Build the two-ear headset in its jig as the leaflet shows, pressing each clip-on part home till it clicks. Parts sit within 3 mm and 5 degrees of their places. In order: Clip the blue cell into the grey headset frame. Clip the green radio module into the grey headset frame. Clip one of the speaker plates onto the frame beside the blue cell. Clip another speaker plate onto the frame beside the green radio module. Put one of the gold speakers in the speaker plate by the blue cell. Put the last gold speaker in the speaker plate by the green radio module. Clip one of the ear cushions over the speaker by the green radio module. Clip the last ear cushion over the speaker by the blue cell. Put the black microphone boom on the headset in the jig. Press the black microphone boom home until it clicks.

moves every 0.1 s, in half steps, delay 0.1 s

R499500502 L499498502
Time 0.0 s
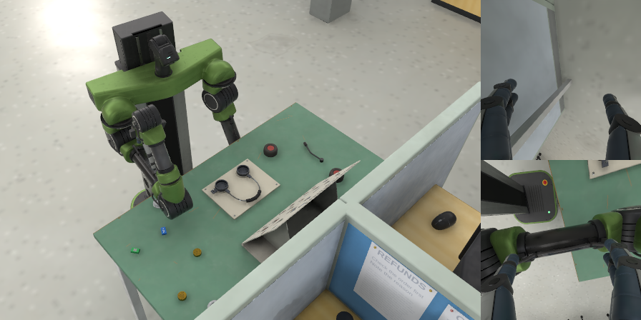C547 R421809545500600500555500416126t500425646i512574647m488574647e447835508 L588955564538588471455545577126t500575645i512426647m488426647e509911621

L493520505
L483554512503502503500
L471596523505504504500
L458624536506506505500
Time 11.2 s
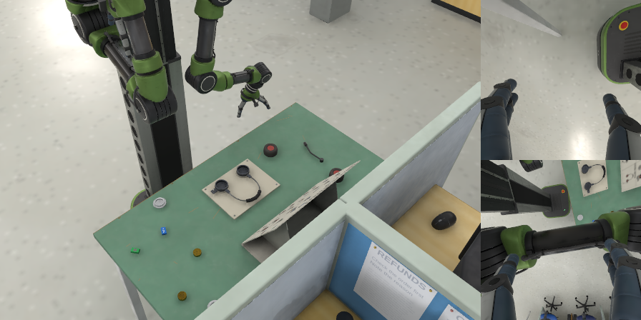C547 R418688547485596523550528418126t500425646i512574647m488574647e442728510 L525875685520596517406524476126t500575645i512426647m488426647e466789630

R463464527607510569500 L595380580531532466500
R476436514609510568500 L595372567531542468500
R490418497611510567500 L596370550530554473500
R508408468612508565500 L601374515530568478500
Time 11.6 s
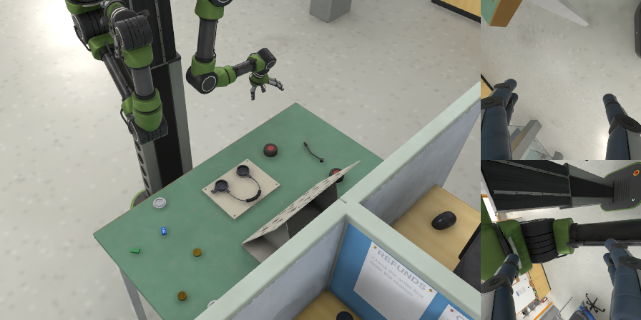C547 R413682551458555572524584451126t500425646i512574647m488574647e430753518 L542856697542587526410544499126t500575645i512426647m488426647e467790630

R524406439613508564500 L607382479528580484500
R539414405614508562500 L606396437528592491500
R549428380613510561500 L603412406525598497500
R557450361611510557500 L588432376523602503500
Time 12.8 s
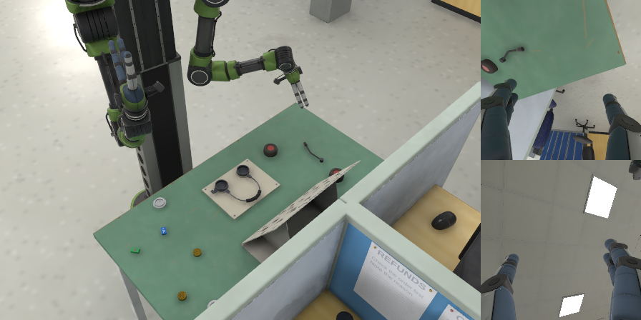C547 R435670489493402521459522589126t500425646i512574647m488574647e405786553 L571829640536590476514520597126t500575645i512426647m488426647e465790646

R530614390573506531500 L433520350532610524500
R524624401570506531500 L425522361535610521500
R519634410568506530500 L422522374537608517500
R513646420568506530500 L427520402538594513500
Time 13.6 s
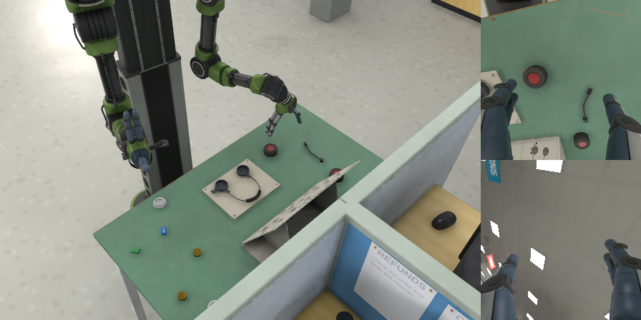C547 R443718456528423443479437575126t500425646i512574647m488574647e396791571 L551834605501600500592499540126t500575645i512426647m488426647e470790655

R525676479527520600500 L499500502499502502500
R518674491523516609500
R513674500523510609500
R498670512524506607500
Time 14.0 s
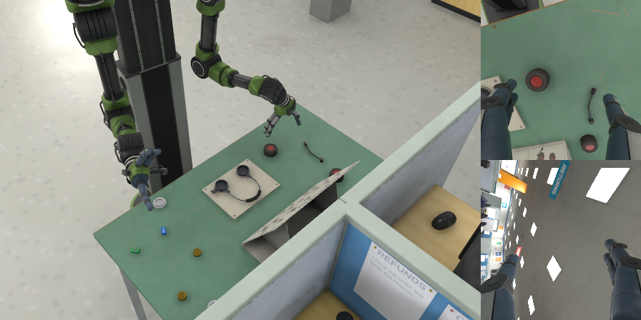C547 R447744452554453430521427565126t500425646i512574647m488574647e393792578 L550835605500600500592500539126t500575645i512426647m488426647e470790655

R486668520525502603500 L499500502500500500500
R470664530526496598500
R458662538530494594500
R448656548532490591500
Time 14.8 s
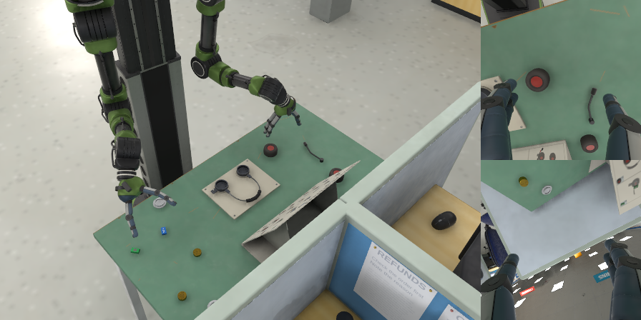C547 R436799465561546435579467551126t500425646i512574647m488574647e389792589 L550835605500600500592500539126t500575645i512426647m488426647e470790655

R411620593543480577500 L499498502
R404604602546478573500
R399594609548476570500
R394580612551476567500
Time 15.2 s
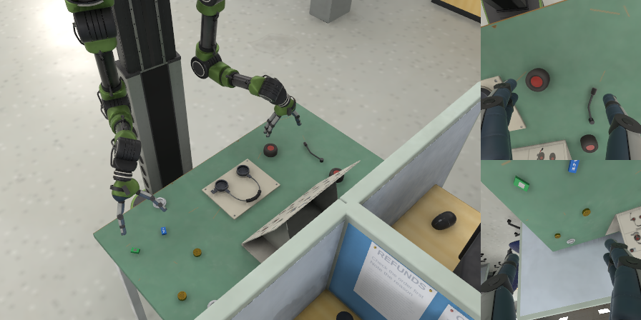C547 R422820481539582458582489556126t500425646i512574647m488574647e387791594 L550835605500600500592500539126t500575645i512426647m488426647e470790655

R392570613552476563500
R400554610551478557500
R414542600548480549500
R440524570533486535500
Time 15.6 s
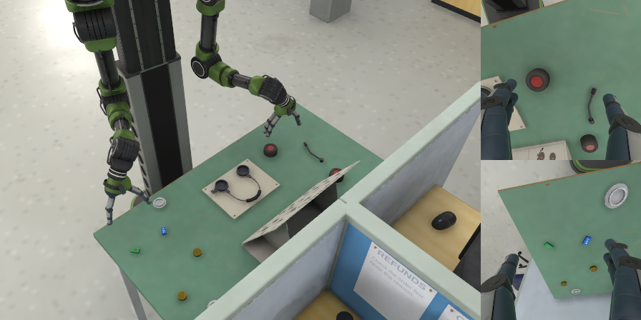C547 R405832500511599488576499565126t500425646i512574647m488574647e386790599 L550835605500600500592500539126t500575645i512426647m488426647e470790655

R466512539520492519500
hold
hold
hold
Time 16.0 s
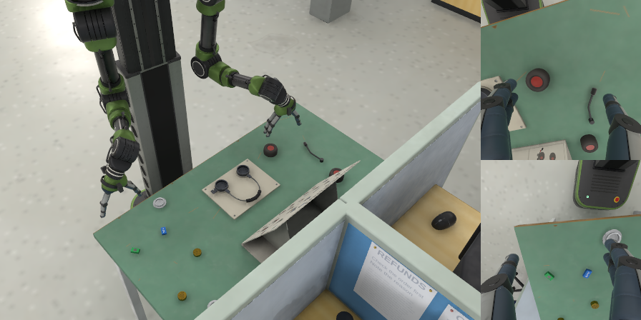C547 R399834507500600500573500569126t500425646i512574647m488574647e385790600 L550835605500600500592500539126t500575645i512426647m488426647e470790655

hold
hold
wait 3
B503502500
B511509499
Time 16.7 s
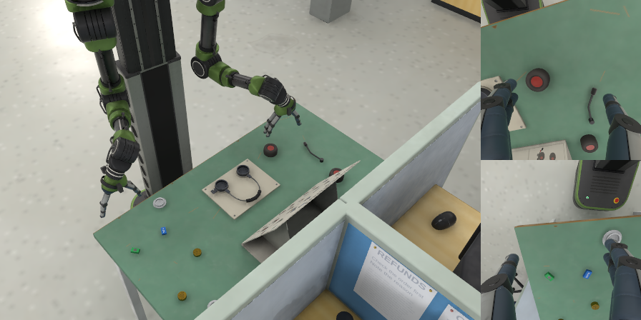C547 R399834507500600500573500568126t500425646i512574647m488574647e386790600 L550835605500600500592500539126t500575645i512426647m488426647e471790654

B524518499
L506502499 B536527498
B543532498
B544533498
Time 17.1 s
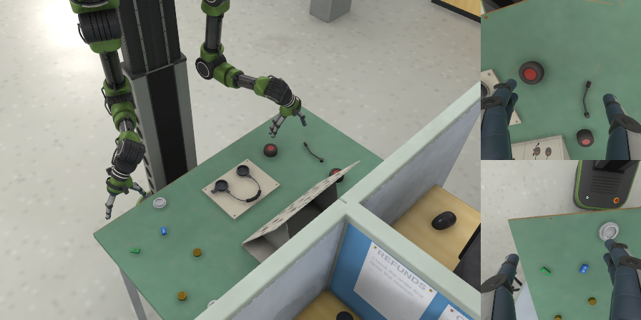C547 R409834503501600500573499568126t500425646i512574647m488574647e400790594 L561834600501600500592500539126t500575645i512426647m488426647e486790649

B539529498
B529522498
R488498506498500499500 B515511499
R484498508
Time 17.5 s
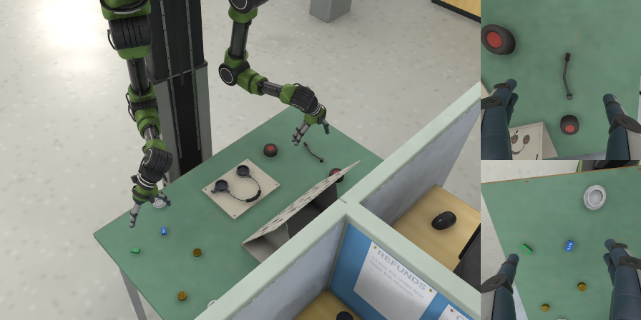C547 R429834495499600501574500568126t500425646i512574647m488574647e415790590 L581835592499600500592501539126t500575645i512426647m488426647e500790644

hold
hold
hold
hold
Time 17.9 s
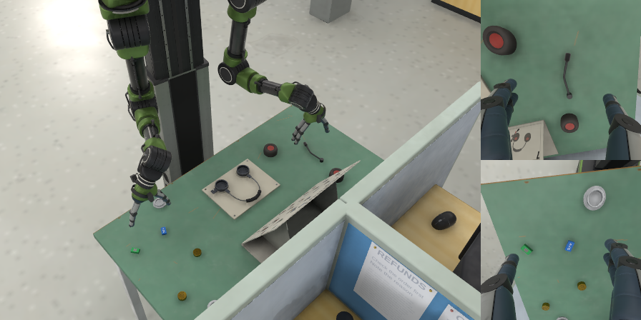C547 R426834497500600500574500568126t500425646i512574647m488574647e414790590 L578834593500600500592500539126t500575645i512426647m488426647e500790643

hold
hold
hold
hold
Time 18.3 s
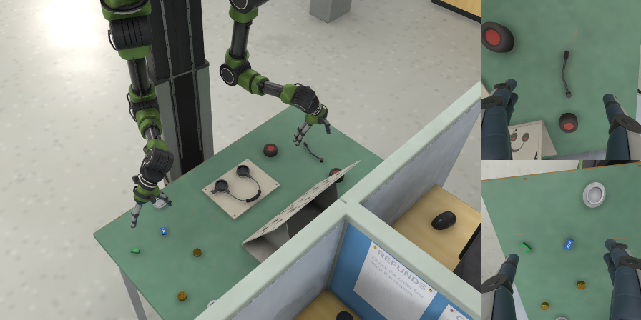C547 R428834496500600500574500568126t500425646i512574647m488574647e415790589 L580835592500600500592500539126t500575645i512426647m488426647e500790643

E500504
E502520
E505541
E506554
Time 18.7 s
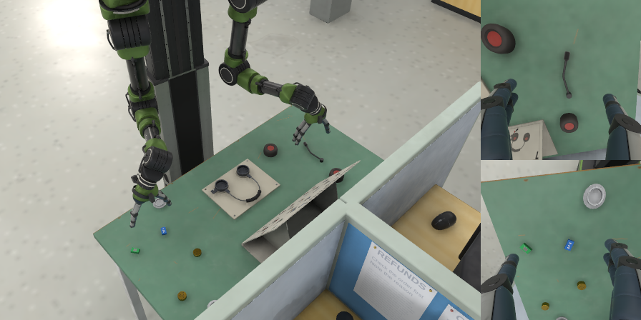C547 R427834496500600500574500568126t500425646i512574647m488574647e415790589 L579834593500600500592500539126t500575645i512426647m488426647e500790643

E505547
hold
hold
hold
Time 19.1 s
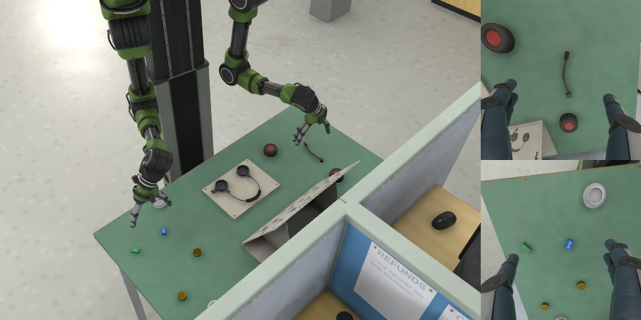C547 R427834496500600500574500568126t500425646i512574647m488574647e415790589 L580834593500600500592500539126t500575645i512426647m488426647e500790643

hold
hold
hold
R510524501501516498500t500502500i500499500m500499500
R523550498501532498500t500510500i500490500m500490500
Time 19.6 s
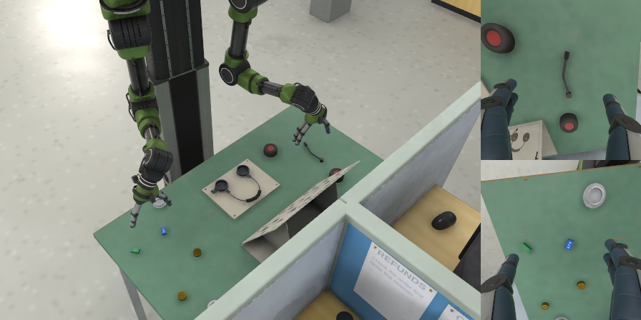C547 R427835496500600500574500567126t500425646i512574647m488574647e415790589 L580834593500600500592500539126t500575645i512426647m488426647e500790643

R539578494503554497500t500512500i500488500m500488500
R548586493503566497500t500511500i500489500m500489500
R539580494501560496500t500511499i500490499m500490499
R523566498501544496500t500511500i500489500m500489500
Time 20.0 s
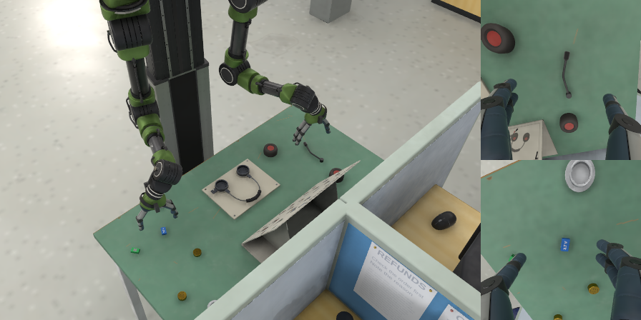C547 R434848495502600501592498540103t500440646i512559647m488559647e416792581 L580834593500600500592500539126t500575645i512426647m488426647e500790643

R507542501500524497500t500511500i500489500m500489500
Rt500512500i500488500m500488500
Rt500511500i500489500m500489500
Rt500511500i500489500m500489500
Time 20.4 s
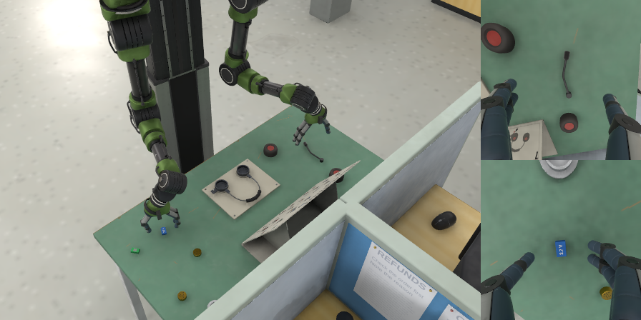C547 R435853495503600501595497530074t500454646i512545647m488545647e417792579 L580834593500600500592500539126t500575645i512426647m488426647e500790643

Rt500512500i500488500m500488500
Rt500512500i500488500m500488500
Rt500512500i500488500m500488500
Rt500512500i500488500m500488500
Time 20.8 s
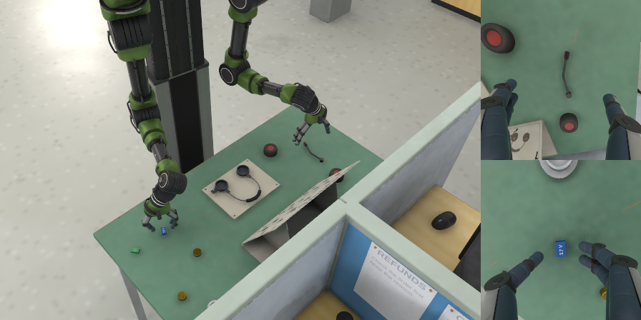C547 R435853494503600501595497530044t500470646i512530647m488530647e417792579 L580834593500600500592500539126t500575645i512426647m488426647e500790643

Rt500504499i500497499m500497499
Rt500512497i500490498m500490498
Rt500502500i500498500m500498500
Rt500511497i500491498m500491498
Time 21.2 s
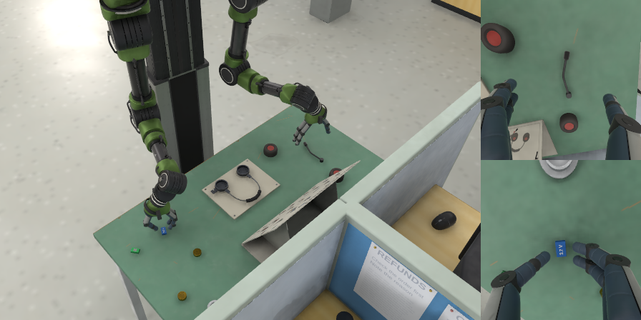C547 R435853494503600501595497530027t500479644i512523646m488523646e417792579 L580834593500600500592500539126t500575645i512426647m488426647e500790643

R499502502t500498501i500499501m500499501
R499518502t500505499i500496499m500496499
R497532503500498500500t500495502i500502501m500502501
R499534502
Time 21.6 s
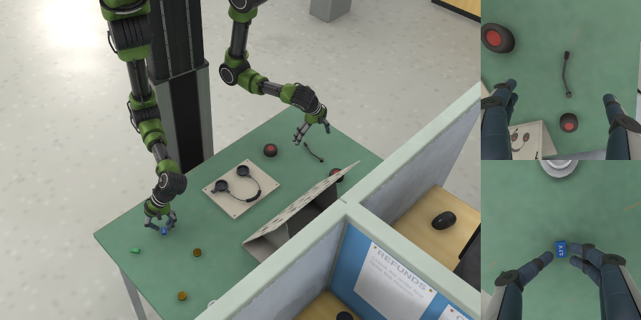C547 R435855495503600501595497530022t500481644i512520646m488520646e417792579 L580834593500600500592500539126t500575645i512426647m488426647e500790643

R499526502500498500500t500501501i500498501m500498501
Ri500496501m500496501
Rt500505500
Rt500505500i500495500m500495500
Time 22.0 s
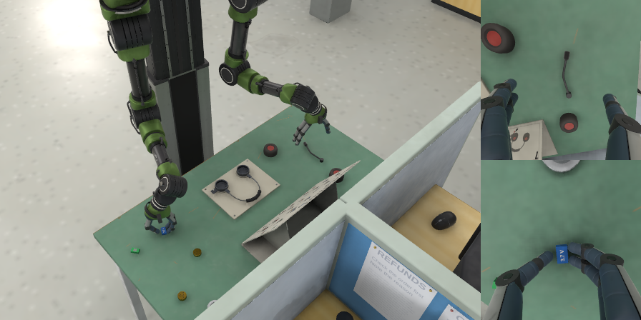C547 R435858494503600501595497531021t500480645i512518647m488518647e417792579 L580834593500600500592500539126t500575645i512426647m488426647e500790643

Ri500494499m500494499
Rt500505500i500494500m500494500
Rt500499500i500498500m500498500
Rt500503499i500498499m500498499
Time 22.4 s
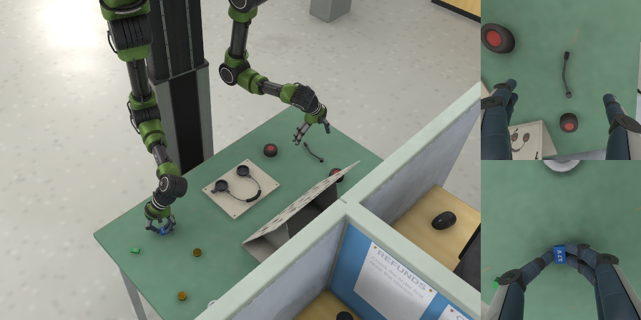C547 R435858494503600501595497531015t500482646i512514647m488514647e417792579 L580834593500600500592500539126t500575645i512426647m488426647e500790643

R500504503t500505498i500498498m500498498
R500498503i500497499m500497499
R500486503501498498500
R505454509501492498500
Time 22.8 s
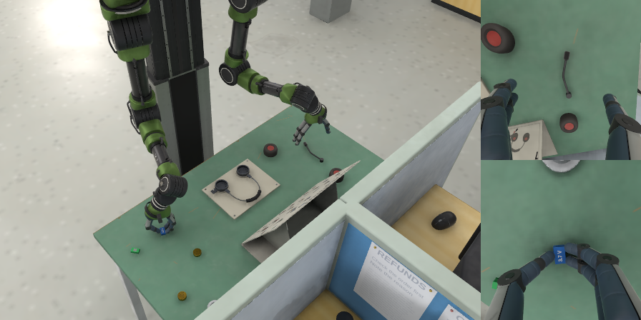C547 R435858495503600501595497531015t500483645i512514647m488514647e417792579 L580834593500600500592500539126t500575645i512426647m488426647e500790643

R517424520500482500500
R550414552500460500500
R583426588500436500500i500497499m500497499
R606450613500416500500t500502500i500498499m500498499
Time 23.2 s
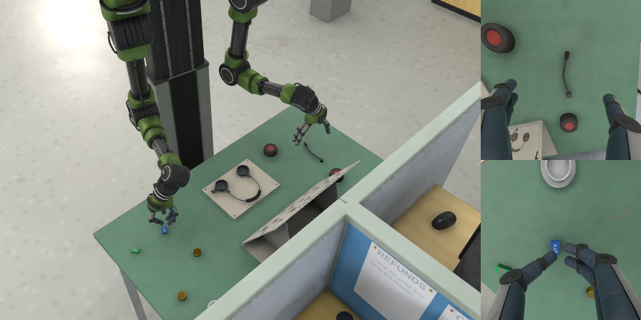C547 R442846501503600501588497548008t500486644i512511646m488511646e413791584 L580834593500600500592500539126t500575645i512426647m488426647e500790643

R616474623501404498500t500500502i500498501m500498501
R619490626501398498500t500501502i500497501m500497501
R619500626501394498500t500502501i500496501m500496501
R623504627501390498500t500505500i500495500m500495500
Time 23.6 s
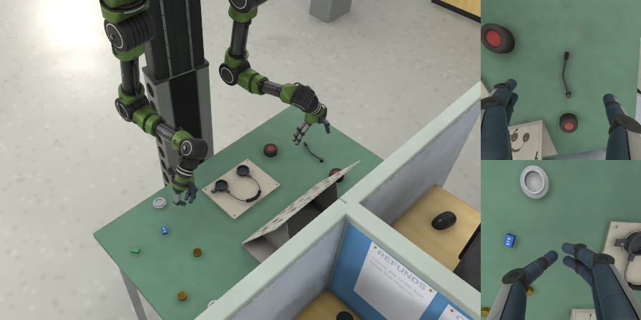C547 R461843520501600502550498587004t500487646i512509647m488509647e401789587 L580834593500600500592500539126t500575645i512426647m488426647e500790643

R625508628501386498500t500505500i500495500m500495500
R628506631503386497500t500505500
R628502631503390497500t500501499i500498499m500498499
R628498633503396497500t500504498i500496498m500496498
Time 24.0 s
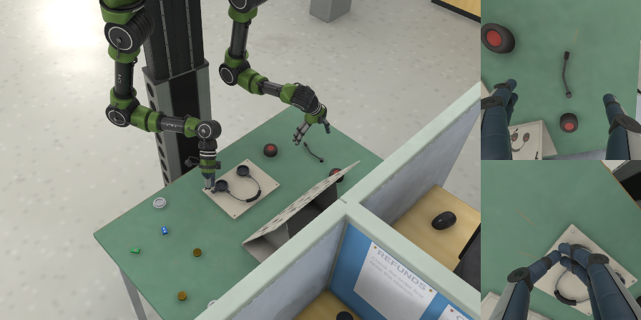C547 R485843543499600502482498598000t500492645i512504647m488504647e397789578 L580834593500600500592500539126t500575645i512426647m488426647e500790643

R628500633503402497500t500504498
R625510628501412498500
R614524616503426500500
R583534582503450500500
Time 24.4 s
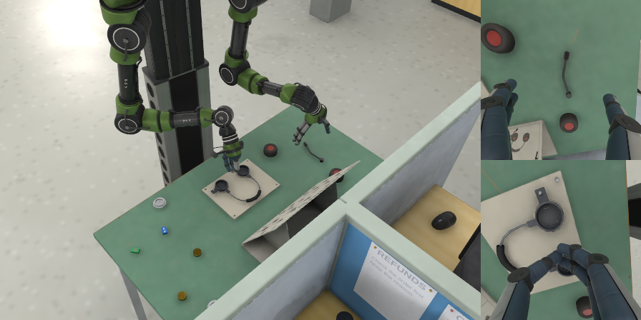C547 R503845560497600501442497582000t500494644i512503646m488503646e408791572 L580834593500600500592500539126t500575645i512426647m488426647e500790643

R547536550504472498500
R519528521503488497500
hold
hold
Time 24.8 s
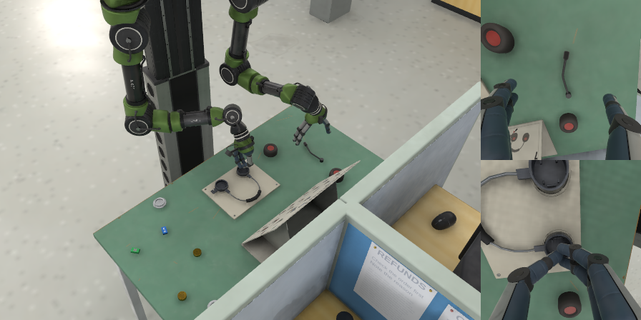C547 R509850567498600502432497574000t500494644i512503646m488503646e412792572 L580835593500600500592500539126t500575645i512426647m488426647e500790643

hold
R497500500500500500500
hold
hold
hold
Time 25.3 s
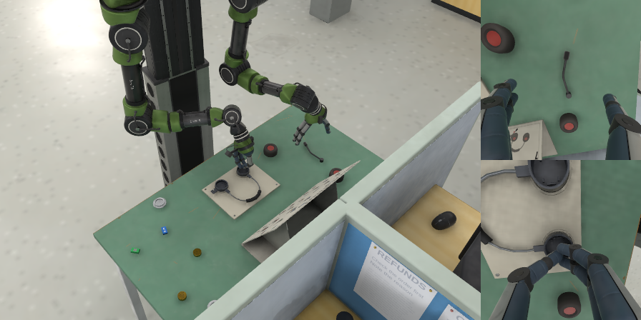C547 R509850567498600503432497574000t500494644i512503646m488503646e412792572 L580834593500600500592500539126t500575645i512426647m488426647e500790643

R482478485500510500500
R460460464500522500500t500498500i500503500m500503500
R426458433500542500500t500490501i500512501m500512501
R398470407500558500500t500484501i500515500m500515500
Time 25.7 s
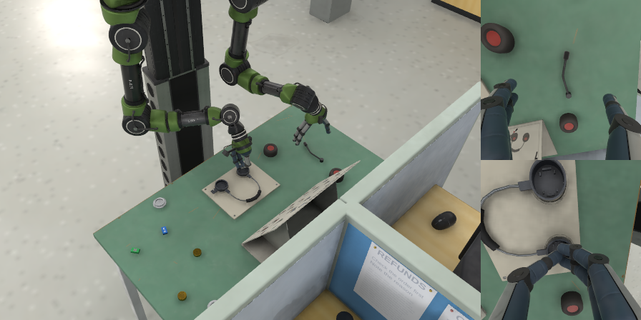C547 R504845562498600503440497580000t500491645i512506646m488506646e408791572 L580835593500600500592500539126t500575645i512426647m488426647e500790643

R379484389500574500500t500486501i500516501m500516501
R373490381499584502500i500510500m500510500
R373496378499592502500
R374500376499598502500
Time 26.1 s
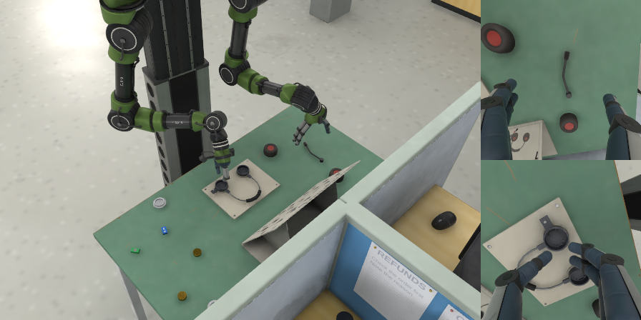C547 R484843543500600504480496598026t500478646i512521647m488521647e397789578 L579834593500600500592500539126t500575645i512426647m488426647e500790643

R374500376499604502500i500501500m500501500
R376500380497606503500
R376498383497604503500
R379500383497600503500
